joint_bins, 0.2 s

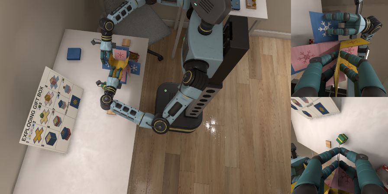R joints 86 17 -97 66 120 -54 127, 558 59 970, 0 62 -79, 1 -79 -62, 0, tips 19 -6 130, 19 5 131, -19 4 129, -19 -7 129. L joints 30 43 -30 85 -50 78 -83, 477 122 1013, -8 -99 -15, 0 -15 99, 0, tips 19 6 128, 19 -5 128, -19 -4 131, -19 6 129. Torso joints 727. Base. Camera 270 706 2118, 2 -37 -93, -99 -12 2

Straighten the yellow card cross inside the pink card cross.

135 121 122 124 122 120 137 0 128 128 128 128 128 127 128 128 128 128 128 128 128 128 128 128 128 128 128 0 128 128 128 128 128 128 128 128 128 128 128 128 128 128 128 128
